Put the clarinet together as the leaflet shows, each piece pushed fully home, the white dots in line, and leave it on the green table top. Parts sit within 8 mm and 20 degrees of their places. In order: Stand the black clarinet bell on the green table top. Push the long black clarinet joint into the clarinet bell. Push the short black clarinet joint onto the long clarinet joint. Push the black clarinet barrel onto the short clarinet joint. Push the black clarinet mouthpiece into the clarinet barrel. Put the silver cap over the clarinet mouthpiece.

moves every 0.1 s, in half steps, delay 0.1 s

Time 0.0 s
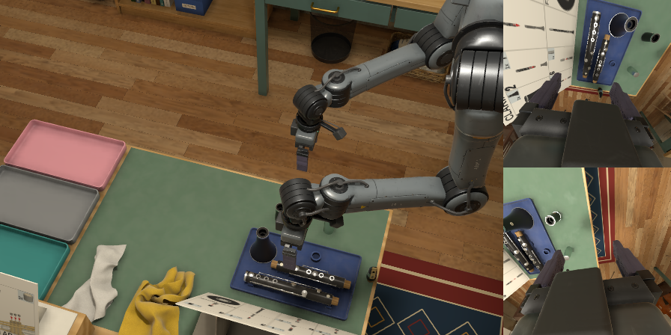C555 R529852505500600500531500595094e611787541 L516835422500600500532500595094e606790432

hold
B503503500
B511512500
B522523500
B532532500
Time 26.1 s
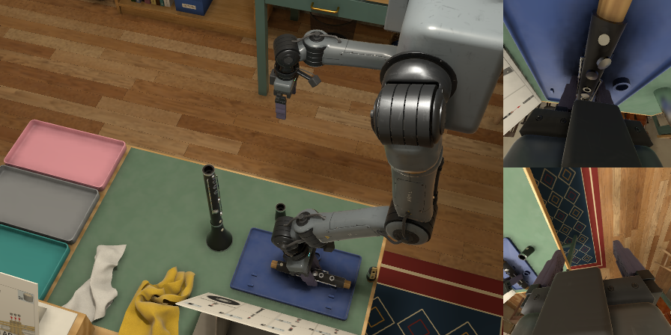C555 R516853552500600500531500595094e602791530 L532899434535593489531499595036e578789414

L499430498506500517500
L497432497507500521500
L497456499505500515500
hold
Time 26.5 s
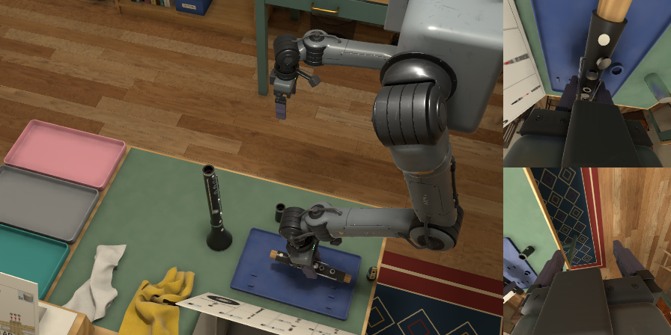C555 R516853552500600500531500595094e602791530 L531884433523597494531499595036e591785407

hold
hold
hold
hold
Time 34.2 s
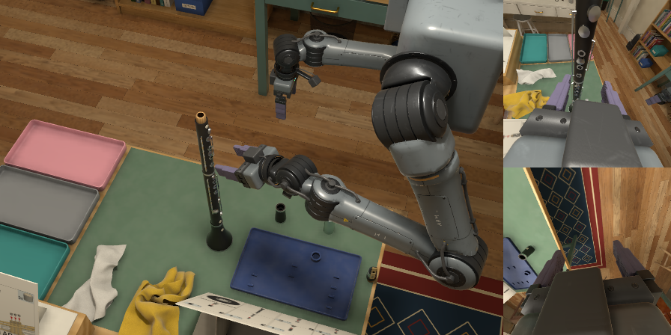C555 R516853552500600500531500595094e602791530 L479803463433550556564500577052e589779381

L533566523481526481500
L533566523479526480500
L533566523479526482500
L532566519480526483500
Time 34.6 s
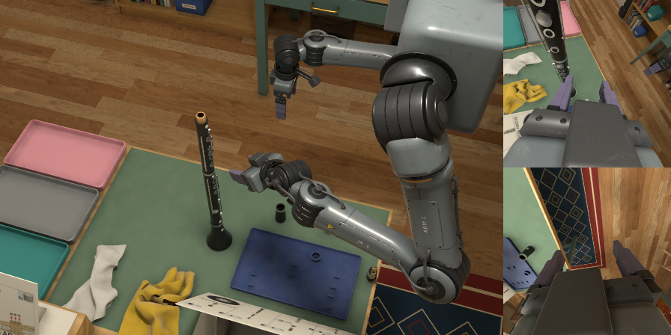C555 R516853552500600500531500595094e602791530 L486818468453566558578501562052e578781377

L532568521478526484500
L530566522476526485500
L528566522477526487500
L528564520477526487500
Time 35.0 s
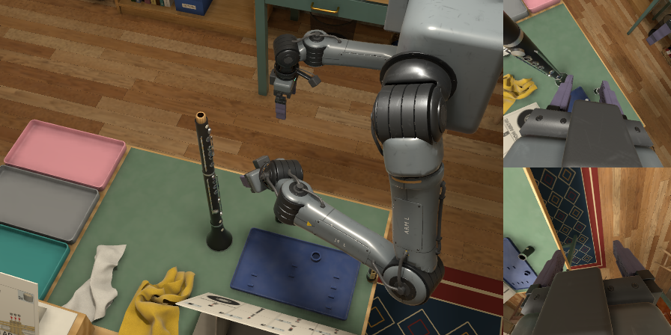C555 R516853552500600500531500595094e602791530 L493833473472580553589500546052e566784381

L530564520475526489500
L529564518474526492500
L528564516474526492500
L525562517474526492500
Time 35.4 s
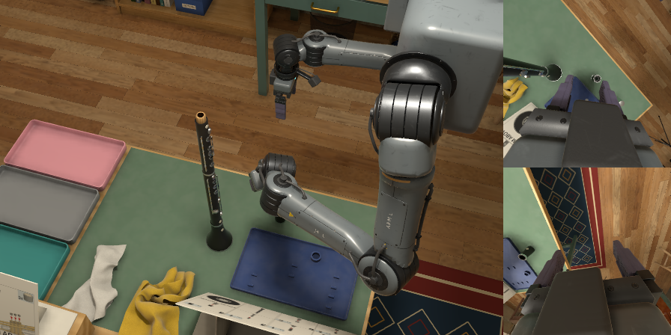C555 R516853552500600500531500595094e602791530 L500847477488591541596500527052e556787388

L523564518475526494500
L523564518473526496500
L524564515473526496500
L523564513474526498500
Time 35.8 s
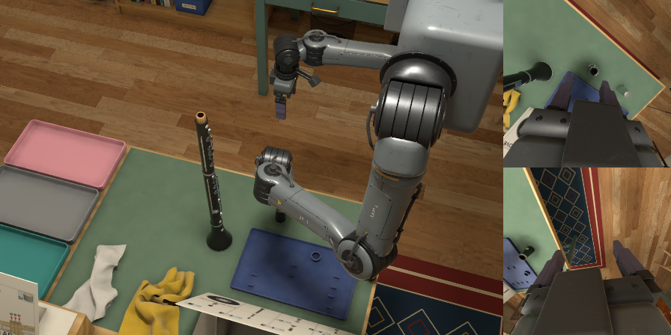C555 R516853552500600500531500595094e602791530 L505861480498597523600500507052e547788398

L521564514473524500500
L516560510475524502500
L509550508479522501500
L503528503485512501500
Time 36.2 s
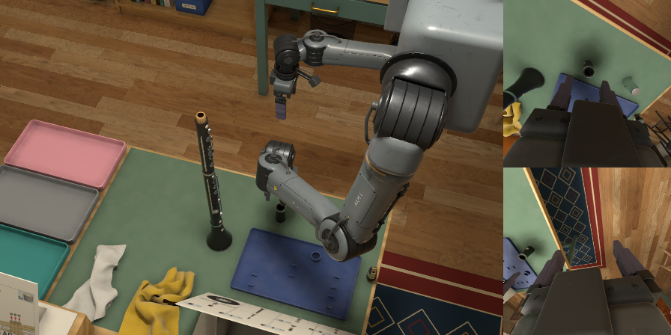C555 R516853552500600500531500595094e602791530 L509875483501600504599500488052e539788408

L503508501
hold
hold
L501526502
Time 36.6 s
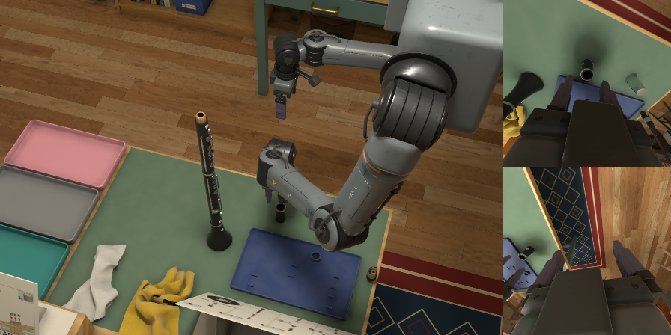C555 R516853552500600500531500595094e602791530 L509877483501600499599499485052e538788410

L503554501
L503570501
L503572501
L501560502
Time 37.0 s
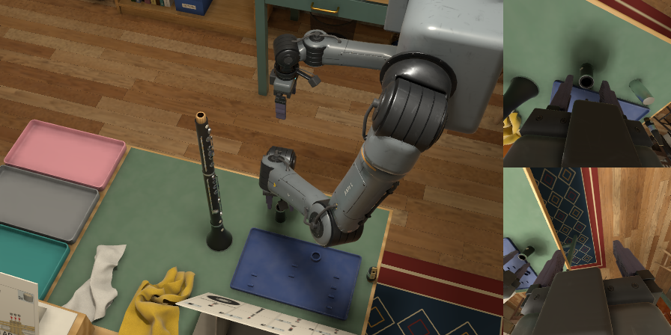C555 R516853552500600500531500595094e602791530 L509889483501600499599499485052e535787415

L498544501501500502460
L498524501501500502460
L500510500500500500460
hold
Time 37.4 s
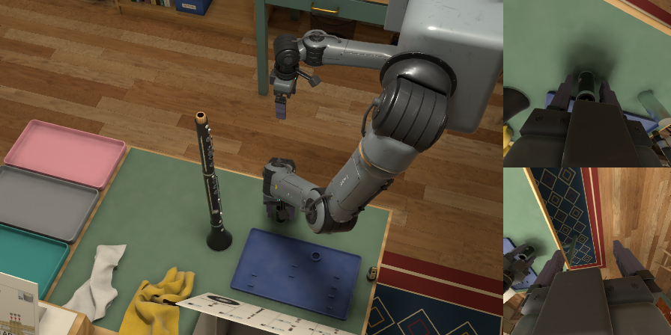C555 R516853552500600500531500595094e602791530 L509898483500600499599500485046e534786419

L500500500502500499461
hold
L500500500500500500500
hold
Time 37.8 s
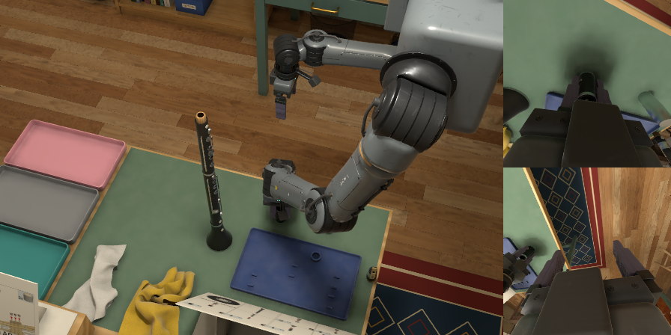C555 R516853552500600500531500595094e602791530 L509898483501600500599499485030e534786419

hold
L500500500
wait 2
L500478500
L502458499
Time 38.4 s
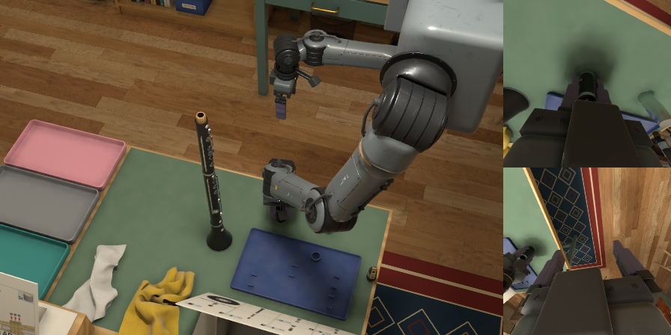C555 R516853552500600500531500595094e602791530 L509896484501600500599499485030e534787418

L501450497
L502454499
L500472500
L500490500
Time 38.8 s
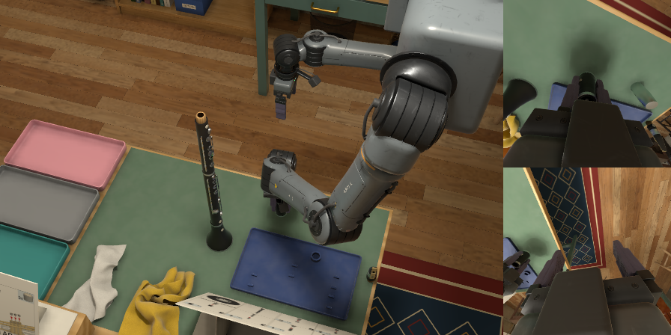C555 R516853552500600500531500595094e602791530 L509887483500600500599500485030e536787412

hold
hold
hold
Le482494502
Le461486504
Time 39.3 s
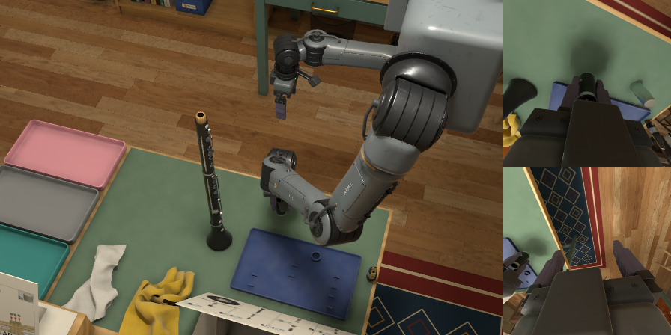C555 R516853552500600500531500595094e602791530 L510887483501600500599499485030e534787412

Le453482505
Le454482509
L500500500e455482511
Le456480512
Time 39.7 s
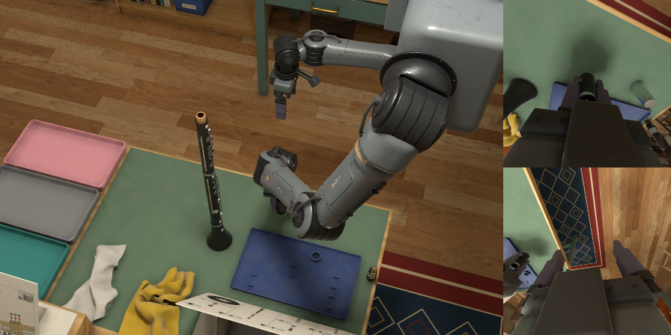C555 R516853552500600500531500595094e602791530 L510887483500600500599500485030e524783414

Le456478514
Le459476516
Le459474517
L500496500500502500500e461474517
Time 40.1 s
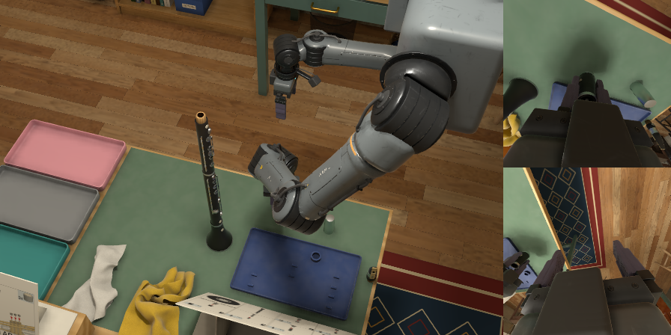C555 R516853552500600500531500595094e602791530 L510887483500600500599500485030e515777417

L497476499500516500500e464476505
L496452499500530500500
L494442496499536498500
L494440494499536498500
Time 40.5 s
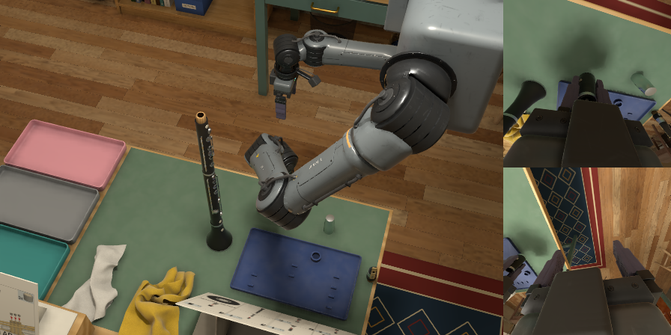C555 R516853552500600500531500595094e602791530 L509878483500600500594500467030e508772416

L493442492500538500500
L494442494498538501500
L492444494498536501500
L491444497500538500500e463464497
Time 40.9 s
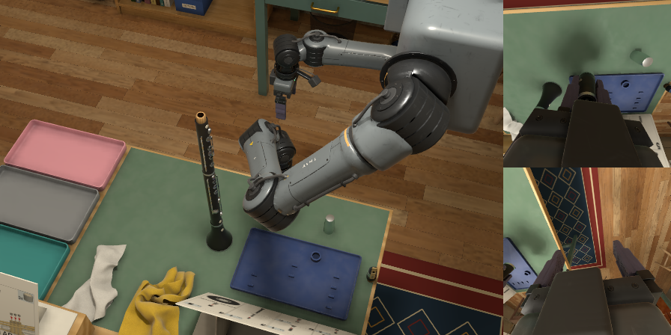C555 R516853552500600500531500595094e602791530 L507865482500600500581500442030e501767412

L492444494499538498500e462460500
L490442495499536498500
L494442494500536500500
L494442494500538500500e468458500
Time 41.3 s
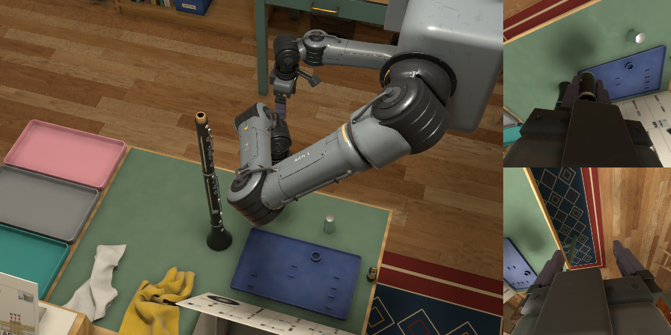C555 R516853552500600500531500595094e602791530 L505852480500600500562500421030e494759411

L492442494498538501500e459442509
L490442495498536501500e454430513
L490442495500536500500e456422512
L489440493499538498500e459418511
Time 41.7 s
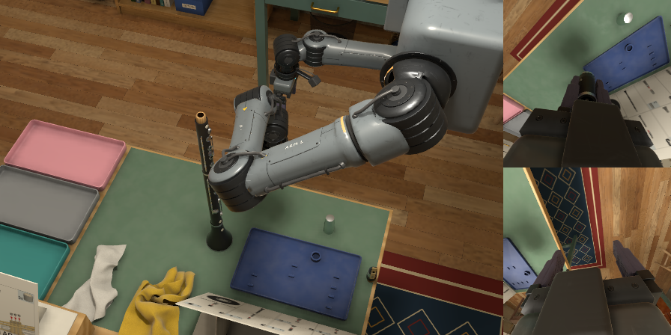C555 R516853552500600500531500595094e602791530 L504840479499600500537500407030e485744413

L489440493499538498500e469426508
L490444495500536500500e477436506
L492444494500536500500e479432507
L490440495500538500500e483434506
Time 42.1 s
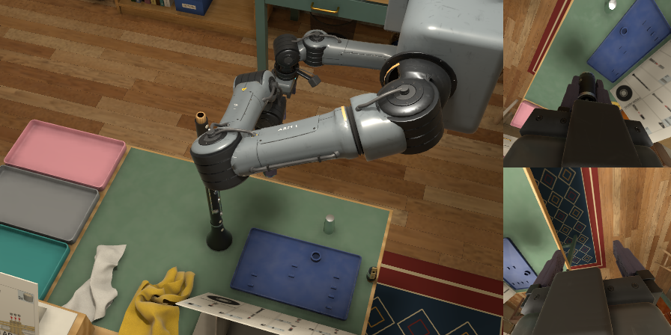C555 R516853552500600500531500595094e602791530 L501827478499600500509500400030e479728414

L489438493500538500500e487438498
L491440492498536501500e487430500
L491440492498536501500e491434497
L490440495499538498500e495444491
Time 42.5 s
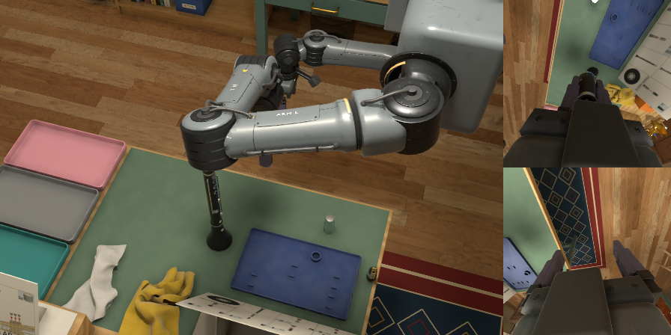C555 R516853552500600500531500595094e602791530 L499813477498600500481499402030e476714414

L489442491499538498500
L487442492500536500500e500442487
L489442491500536500500e503432491
Re498500501 L489442491500538500500e504438488
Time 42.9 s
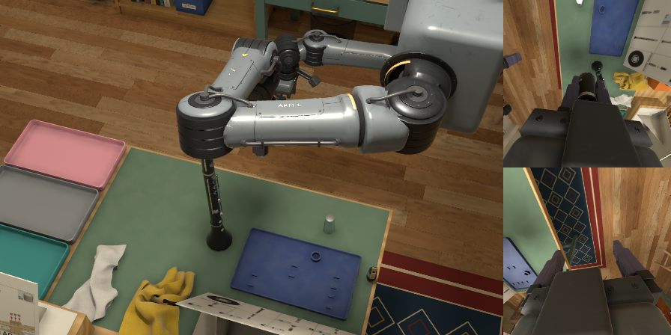C555 R516853552500600500531500595094e602792530 L497800475499600500454499411030e476701411

L489444491500538500500e506452481
L485444494500536500500e506452481
L489448491500536500500e512438486
L487446492500538500500e515434487
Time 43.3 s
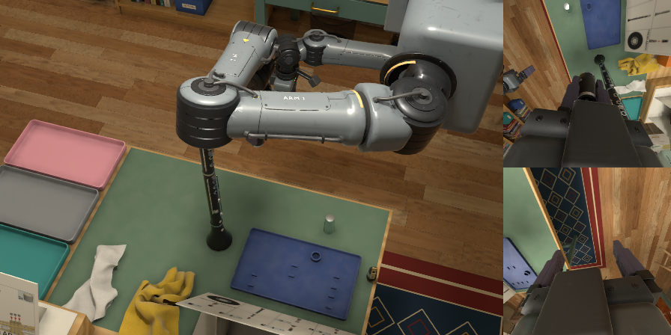C555 R516853552500600500531500595094e602791530 L494788473499600501430499428030e478688407

L487444492500538500500
L485440494500536500500
L484440495500536500500
L484442495500536500500
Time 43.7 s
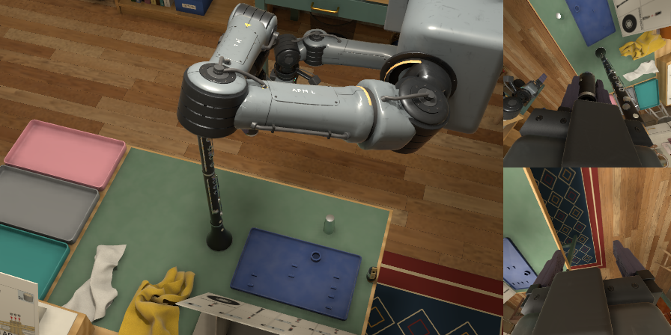C555 R516853552500600500531500595094e602791530 L491775471499600501413499451030e481679402

L484444495498536501500
L483446493498538501500e523450488
L481446494500538500500e529442486
L481450494500534500500e525456486
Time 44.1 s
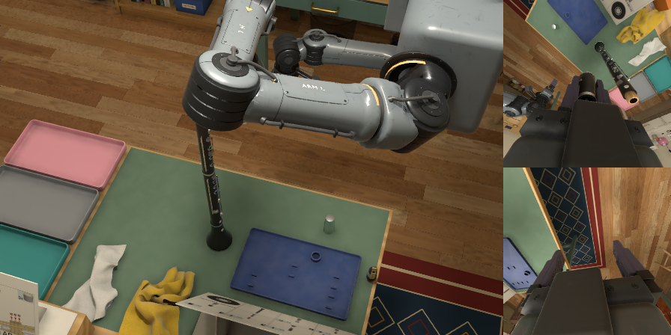C555 R516853552500600500531500595094e602791530 L488763470498600501403499478030e486669399

L489470497499520498500e512478492
L495490497
hold
hold
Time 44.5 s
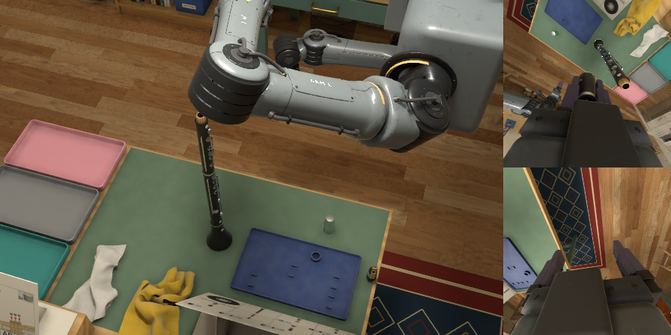C555 R516853552500600500531500595094e602791530 L486759469499600501401500486030e488666398

L487480498501516502500
L473460494501532502500
L457458491500536500500
L446472490499534498500
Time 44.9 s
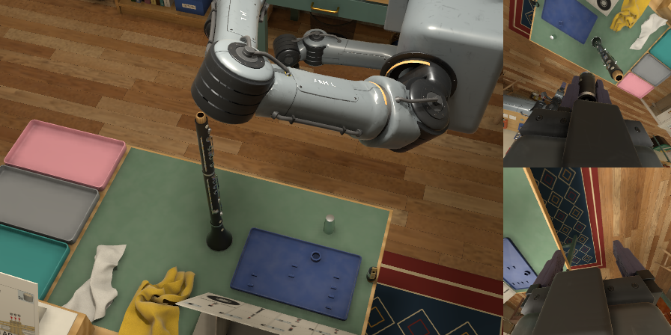C555 R516853552500600500531500595094e602791530 L480753468499600501400499505030e490663396

L430492493500520500500
L424510493
L444524495
L470528497
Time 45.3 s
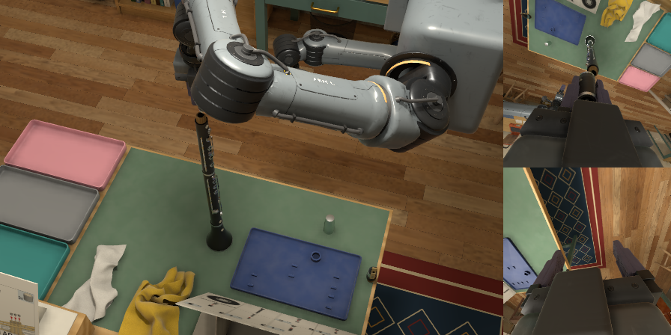C555 R516853552500600500531500595094e602791530 L466754467500600501401500514030e488665397

L489518499
L497506499
hold
hold
L503504497
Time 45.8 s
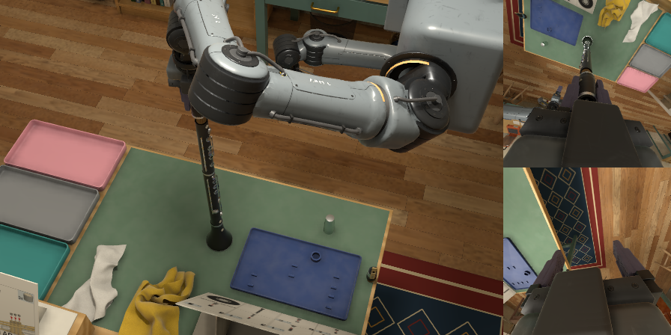C555 R516853552500600500531500595094e602791530 L465756466499600501401499514030e488666398

L505508496e501498497
L503514497
L500516500
hold
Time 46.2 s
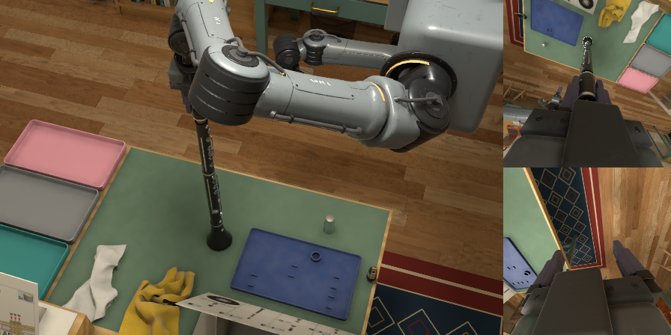C555 R516853552500600500531500595094e602791530 L465758466499600501401499514030e487667397

hold
hold
L501512497
L501520497
L502524499
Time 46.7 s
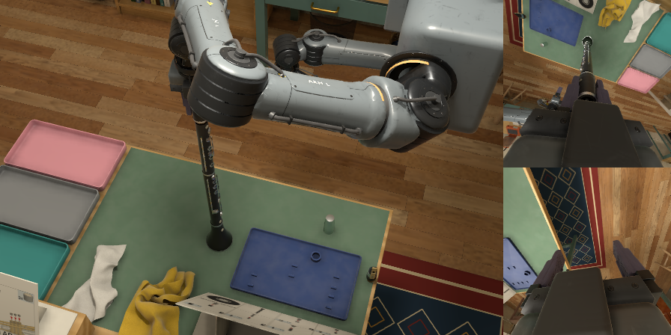C555 R516853552500600500531500595094e602791530 L465760466499600502401499514030e487667397

L502524499
L503524497
L503522497
hold
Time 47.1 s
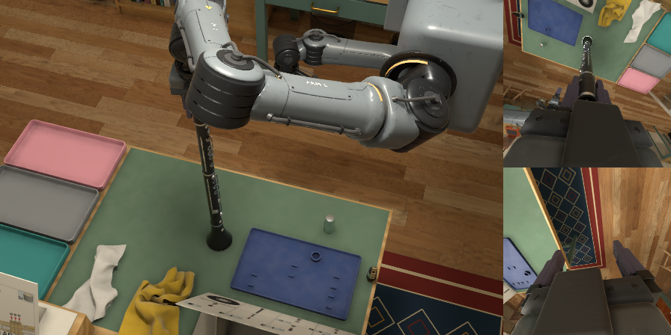C555 R516853552500600500531500595094e602791531 L465762466499600502401499514030e486668397

L505524496
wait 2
L505512496499502498514
L505504496499502498517
L505502496
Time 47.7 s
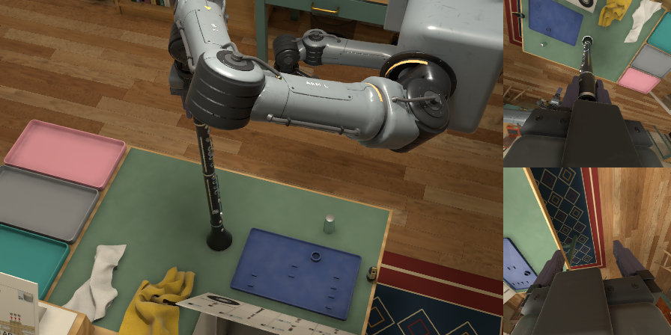C555 R516853552500600500531500595094e602791530 L465762466499600502401499515030e487668397

hold
hold
L499498496500500500508
L498490467
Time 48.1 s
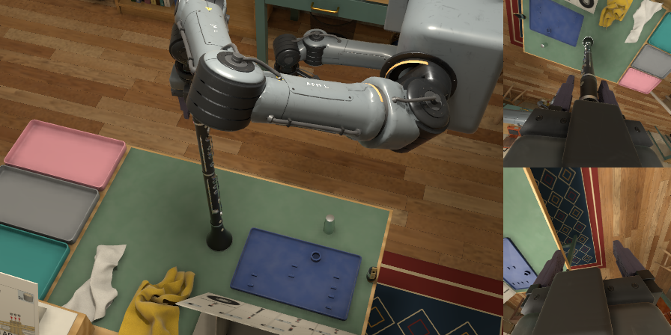C555 R516853552500600500531500595094e602791530 L466762465500600502401499515055e487668397

L500484437500500500495
L527488434e526494437
L560500451e526496443
L586512478498500501505
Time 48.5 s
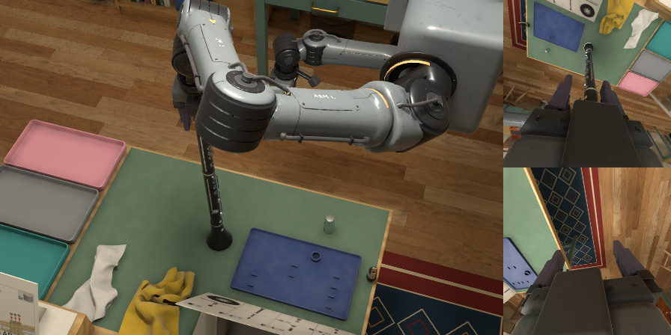C555 R516853552500600500531500595094e602791530 L472760453499600502401499515051e492668383

L595524501
L589546509
L575570509
L552590506e469538529
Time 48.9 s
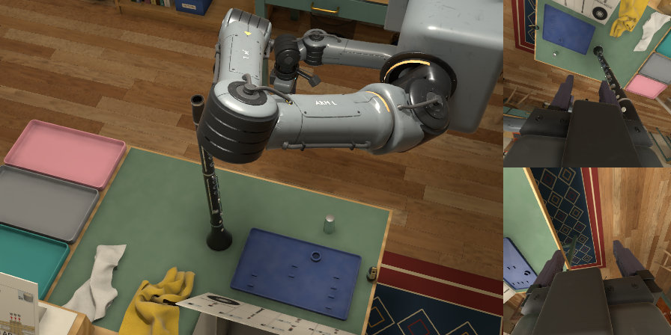C555 R516853552500600500531500595094e602791530 L491770453499600501401499515050e489671385

L533600504e466548532
L520606502e466558530
L511608501e467580521
L512608498e471594516
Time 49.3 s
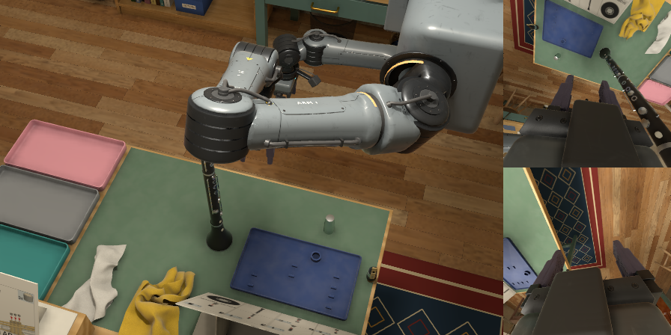C555 R516853552500600500531500595094e602791530 L496793454499600501401499515050e482685392

L521604493
L534598489e487588506
L546594485e494594500
L556590484e499590503
